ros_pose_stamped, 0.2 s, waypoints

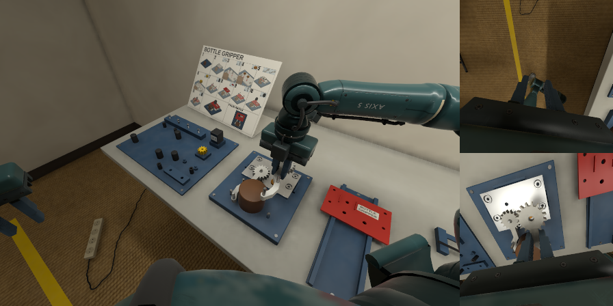R 366 -243 931, 0 -1 -100, -83 -55 1, 13. L 400 309 937, 0 0 -100, 36 -93 0, 32. Base. Head -18 42. Camera 109 -25 1278, 71 -23 -67, -31 -95 0
right_pose: {position: {x: 0.3665, y: -0.2433, z: 0.9313}, orientation: {x: 0.882, y: -0.472, z: 0.001, w: 0.004}}
right_gripper: {position: 0.0129}
left_pose: {position: {x: 0.3996, y: 0.3091, z: 0.9369}, orientation: {x: -0.983, y: -0.182, z: 0.001, w: 0.001}}
left_gripper: {position: 0.0324}
base: {forward: 0.0000, left: 0.0000, turn_left: 0.000}
head: {pan: -0.314, tilt: 0.733}

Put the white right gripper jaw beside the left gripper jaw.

right_pose: {position: {x: 0.3684, y: -0.2335, z: 0.9194}, orientation: {x: 0.909, y: -0.418, z: 0.001, w: -0.001}}
right_gripper: {position: 0.0000}
left_pose: {position: {x: 0.3994, y: 0.3089, z: 0.9374}, orientation: {x: -0.983, y: -0.182, z: 0.001, w: 0.000}}
head: {pan: -0.312, tilt: 0.733}
